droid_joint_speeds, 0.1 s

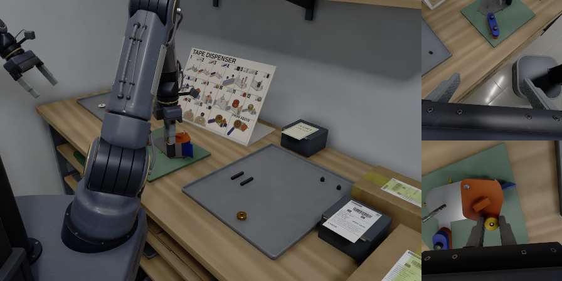R joints -12 30 -18 102 -15 48 67, 459 -248 85, 0 0 -100, -88 -48 0, 24. L joints 17 34 22 73 3 76 -91, 538 172 225, -2 -57 -82, -100 4 0, 110. Torso joints 480. Base. Camera -522 -411 607, 88 3 -47, 3 -100 0

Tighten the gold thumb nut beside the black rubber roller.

[0.00, 0.00, 0.00, 0.00, 0.00, 0.00, 0.00, 0.89, 0.00, 0.00, 0.00, 0.00, 0.00, 0.00, 0.00, 0.00, 0.000, 0.000, 0.000, 0.00]
